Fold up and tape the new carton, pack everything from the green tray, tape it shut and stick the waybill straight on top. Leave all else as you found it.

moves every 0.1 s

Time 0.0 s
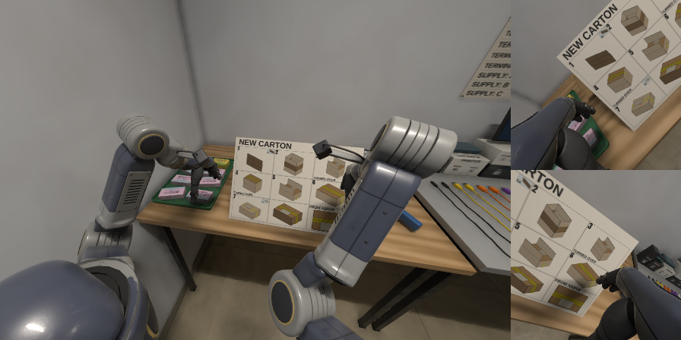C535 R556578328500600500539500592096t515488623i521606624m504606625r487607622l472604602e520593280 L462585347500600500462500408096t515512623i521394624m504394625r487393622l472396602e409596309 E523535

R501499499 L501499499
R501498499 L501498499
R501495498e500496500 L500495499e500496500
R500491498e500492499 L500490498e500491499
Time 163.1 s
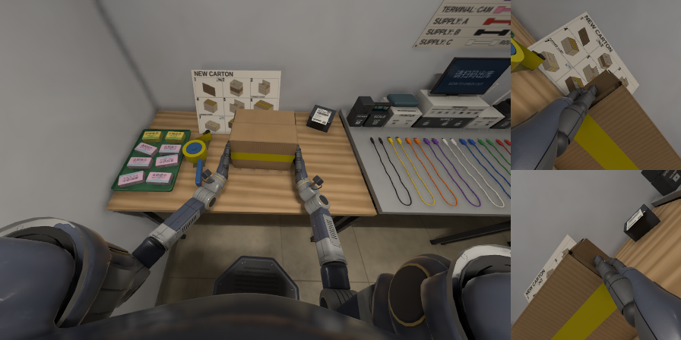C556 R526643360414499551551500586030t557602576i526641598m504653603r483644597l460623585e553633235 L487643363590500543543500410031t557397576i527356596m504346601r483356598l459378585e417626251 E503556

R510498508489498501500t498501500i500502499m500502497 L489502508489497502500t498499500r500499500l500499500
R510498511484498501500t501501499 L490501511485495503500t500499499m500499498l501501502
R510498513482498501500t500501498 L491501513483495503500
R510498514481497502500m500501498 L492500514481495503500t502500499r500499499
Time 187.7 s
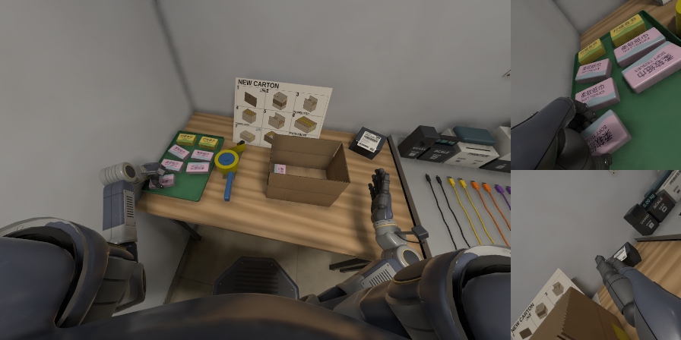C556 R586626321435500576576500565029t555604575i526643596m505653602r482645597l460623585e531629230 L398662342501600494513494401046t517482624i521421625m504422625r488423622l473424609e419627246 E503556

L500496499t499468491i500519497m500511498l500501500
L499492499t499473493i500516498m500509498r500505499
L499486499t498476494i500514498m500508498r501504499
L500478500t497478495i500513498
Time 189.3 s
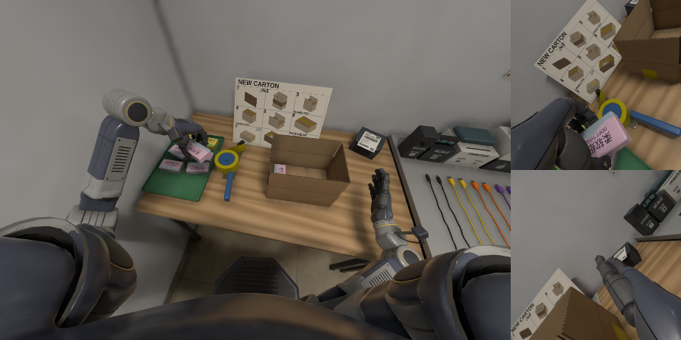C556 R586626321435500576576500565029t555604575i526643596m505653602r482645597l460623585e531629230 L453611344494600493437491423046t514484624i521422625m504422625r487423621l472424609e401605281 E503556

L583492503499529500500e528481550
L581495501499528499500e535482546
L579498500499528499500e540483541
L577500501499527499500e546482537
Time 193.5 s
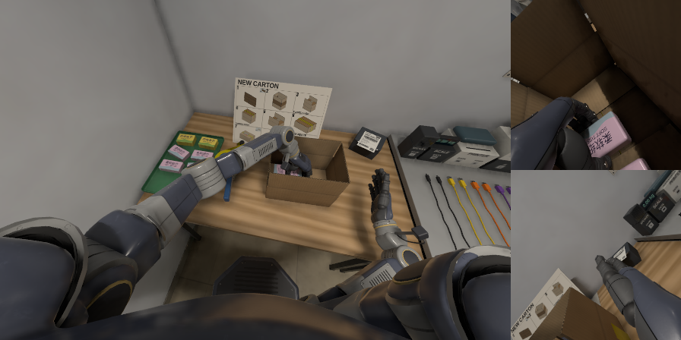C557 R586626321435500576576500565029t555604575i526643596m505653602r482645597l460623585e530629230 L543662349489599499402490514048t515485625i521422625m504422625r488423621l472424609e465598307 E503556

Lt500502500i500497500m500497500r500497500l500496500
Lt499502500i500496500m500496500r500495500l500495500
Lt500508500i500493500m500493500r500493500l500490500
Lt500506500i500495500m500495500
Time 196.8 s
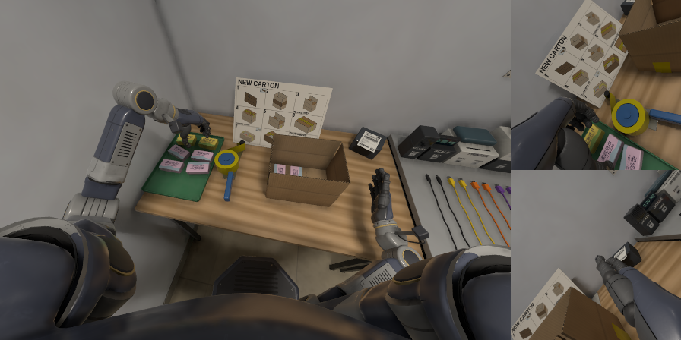C556 R586626321435500576576500565029t555604575i526643596m505653602r482645597l460623585e531629230 L442614358491600501437495423062t515491625i521415626m504414625r487414621l473412609e400602284 E503556

L428513506503477501500e489511469
L432516505503478501500e493511472
L438521505503479500500e497512475
L444528505503480500500e502513479
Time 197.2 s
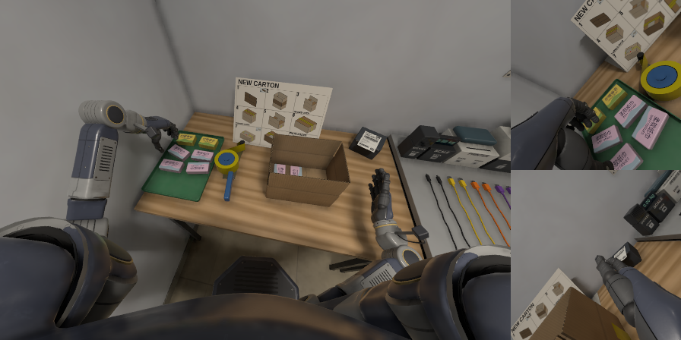C556 R586626321435500576576500565029t555604575i526643596m505653602r482645597l460623585e531629230 L412623361491600502466498406062t515491625i521415626m504414625r487414621l473412609e397607271 E503556

L454535504502483501500
L467541503501488501500
L480543502501492501500
L492540501
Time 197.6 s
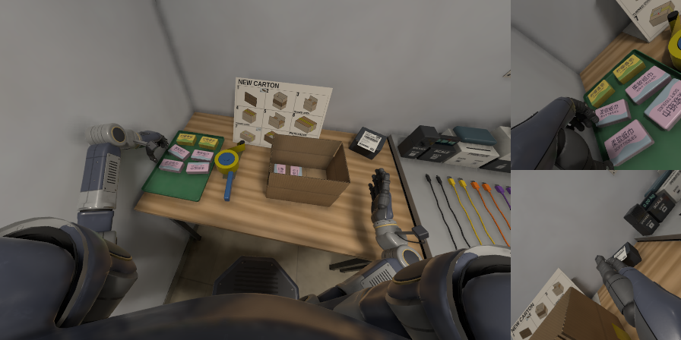C556 R586626321435500576576500565029t555604575i526643596m505653602r482645597l460623585e531629230 L399641362490600501482500402062t515491625i521415626m504414625r487414621l473412609e401614264 E503556

L500529500
L502512499
L501502499
hold
hold
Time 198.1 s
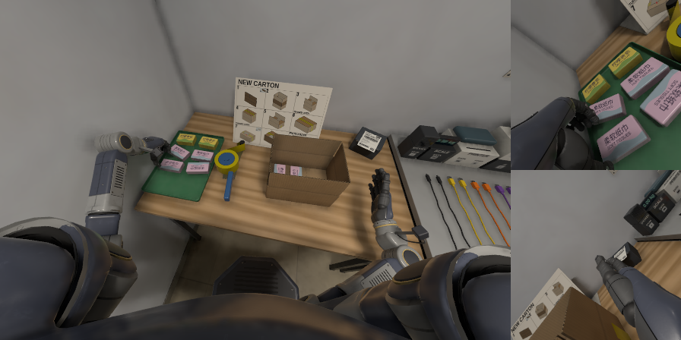C556 R586626321435500576576500565029t555604575i526643596m505653602r482645597l460623585e531629230 L399647362490599502482500402062t515491625i521415626m504414625r487414621l473412609e404617262 E503556

hold
L501498499
L502498499
L502498499
hold
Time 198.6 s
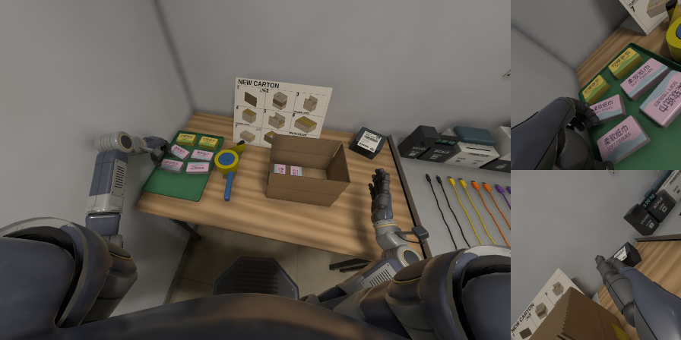C556 R586626321435500576576500565029t555604575i526643596m505653602r482645597l460623585e531629230 L399646362490599502482500402062t515491625i521415626m504414625r487414621l473412609e404617262 E503556

hold
hold
L501510500t500502500i500498500m500498500r500498500l500499500
L502521501500499500500e505504497
L502525501t500502500l500498500e506505496
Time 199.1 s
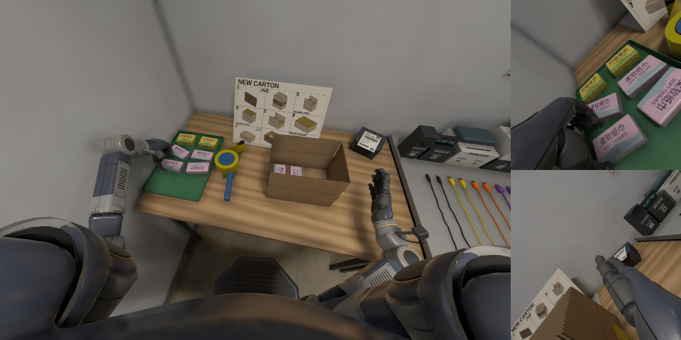C556 R586626321435500576576500565029t555604575i526643596m505653602r482645597l460623585e531629230 L400651363490599501482500402064t515492625i521414626m504413625r487413621l472411609e405618262 E503556

L501525500e506505496
L501522499
L500517499
L501509499
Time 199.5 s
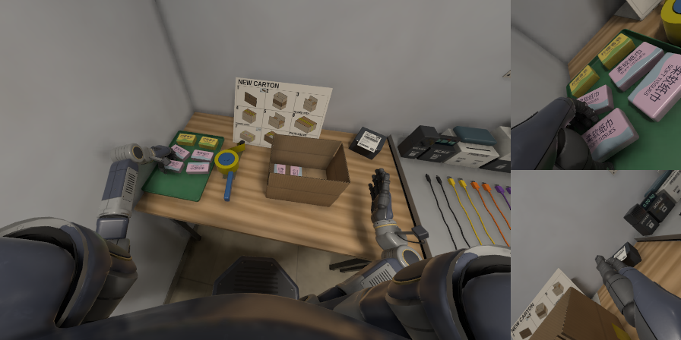C556 R586626321435500576576500565029t555604575i526643596m505653602r482645597l460623585e531629230 L400661363490599501483500402065t515493625i521413626m504413625r487412621l473411609e408620261 E503556

hold
hold
L500499499
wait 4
L500499499
hold
hold
Lt500492500i500508500m500508500r500509500l500507500
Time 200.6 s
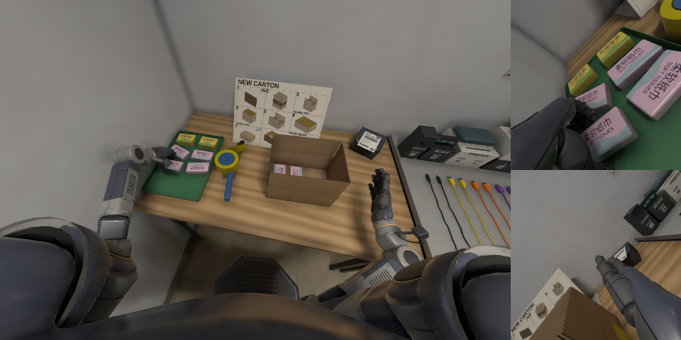C556 R586626321435500576576500565029t555604575i526643596m505653602r482645597l460623585e531629230 L400662363490599502483500402065t515493625i521413626m504413625r487412621l473411609e408620261 E503556

Lt500489500i500511500m500512500r500512500l500510500
Lt500489500i500511500m500512500r500512500l500510500
Lt500496500i500502500m500501500r500505500
Lt501480497i500508499m501502499
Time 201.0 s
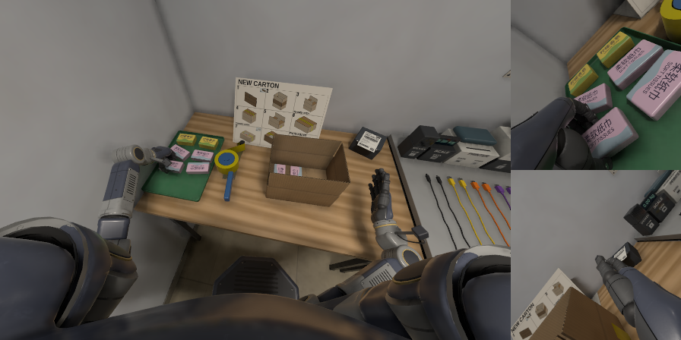C556 R586626321435500576576500565029t555604575i526643596m505653602r482645597l460623585e531629230 L400662363490599502483500402049t515487625i521422626m504422626r487423622l473422610e408620261 E503556

Lt503464491i500515497m501506498r500504499
Lt503459486i499520495m501510497r500506499
Li499521495m500511497
Lt502460486i499525494m500515496r501506499l500505500
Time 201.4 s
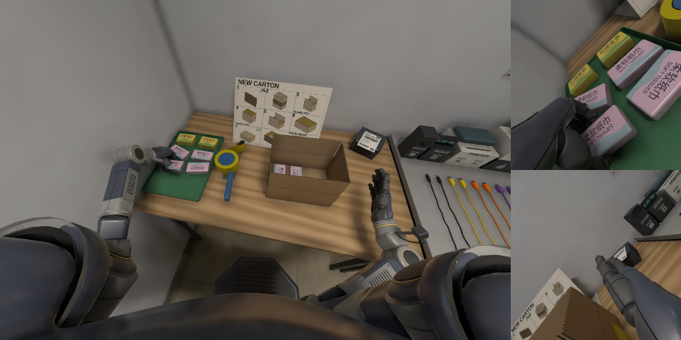C556 R586626321435500576576500565029t555604575i526643596m505653602r482645597l460623585e531629230 L400662363490599501483500402046t517482624i520421625m504421625r487422622l473422610e408620261 E503556

Lt501463488
L500498499t500466489i500523495m501513497
L500496499t499470492i500519497m501511498r501505499
L500491499t499475494i500516498m500509499r500504499
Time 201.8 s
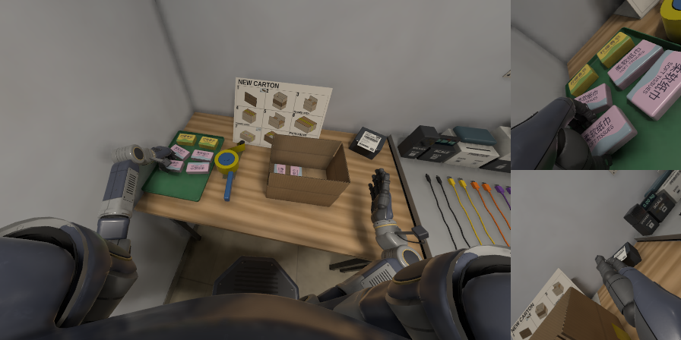C556 R586626321435500576576500565029t555604575i526643596m505653602r482645597l460623585e531629230 L400661363490599501483500402046t516483624i521422625m504422625r488423622l473427610e408620261 E503556

L500486499t498478495i500514498r500503500
L500478499t498481496i500512498m500508498
L501468499t498483497i500511498m501507498
L505458499500501500500
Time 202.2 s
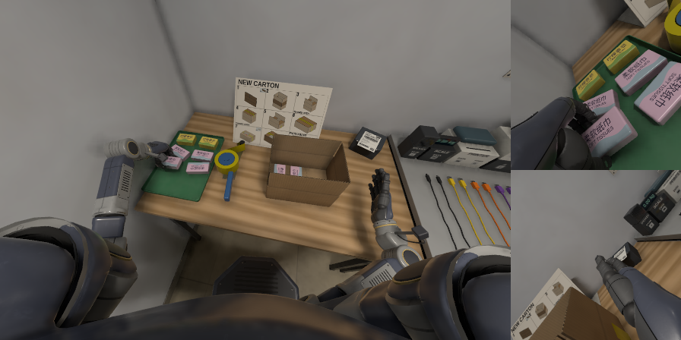C557 R586626321435500576576500565029t555604575i526643596m505653602r482645597l460623585e531629230 L400652362490599502483500402047t515484624i521422625m504423625r487423622l473427610e406618262 E503556

L511453498500504500500t500477495i500513498e485486509
L520452496499509499500t501471493i500515497m500508498r501504499e484483511
L532453494499514499500t501469492i500516497m500509498e487483514
L545455493499517499500t501468492i500517497e490484518
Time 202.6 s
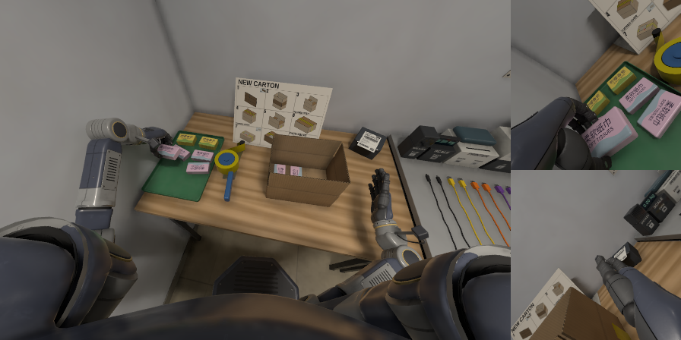C556 R586626321435500576576500565029t555604575i526643596m505653602r482645597l460623585e531629230 L408631361490600502470499405046t515484624i521423625m504423625r488423622l473427610e400612266 E503556

L556459493498519499500
L565465493498520498500
L571472493498521498500t501470492i499516497
L575478493498521499500t501471493i499515497e509485534
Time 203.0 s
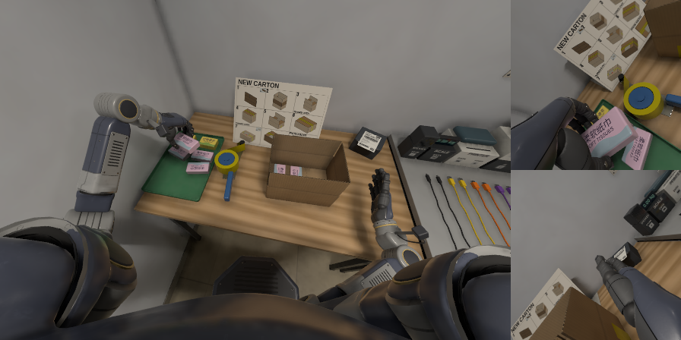C556 R586626321435500576576500565029t555604575i526643596m505653602r482645597l460623585e531629230 L436616359493600502443498418046t515484624i521423625m504423625r488423622l473427610e399605278 E503556

L578482492498521499500t501472493i499514497m500508498e513484536
L580487490498522498500t501473494i500514498e520486537
L581491489498522498500t501474494e527488537
L581493489498522498500e532488537
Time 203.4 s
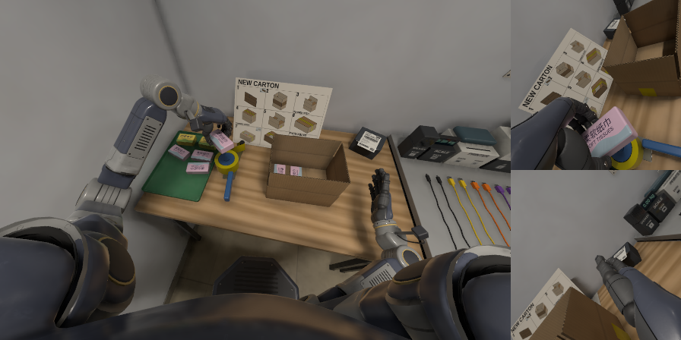C557 R586626321435500576576500565029t555604575i526643596m505653602r482645597l460623585e530629230 L471610356495600501419497441046t515484624i521423625m504423625r488423621l473427610e407599294 E503556

L580496489498522498500e537487535
L578498489499522498500e541487531
L574499489499521498500t501475495r500503500e544487527
L571500489499520498500i500513498e547487524
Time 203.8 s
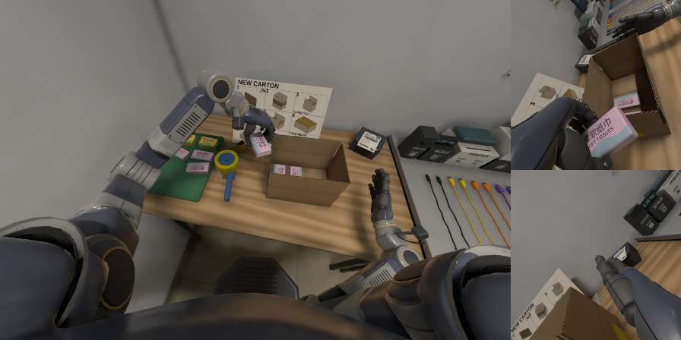C557 R586626321435500576576500565029t555604575i526643596m505653602r482645597l460623585e530629230 L505609351497600499404497471046t515484624i521423626m504423625r488423622l473427610e425593308 E503556

L570500491499519498500e551486520
L567500492499518498500m500507499e553484516
L562499493499517498500e553482511
L556499495499515498500e551482506
